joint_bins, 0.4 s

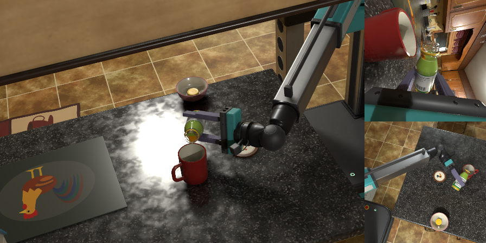R joints 44 81 323 -84 -88 -155, 469 -772 103, -68 -73 -12, -28 11 95, 55. Torso joints 652. Camera 1823 -1026 1283, -75 13 -65, 26 96 -11

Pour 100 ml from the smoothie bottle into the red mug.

128 128 128 128 128 129 99 128
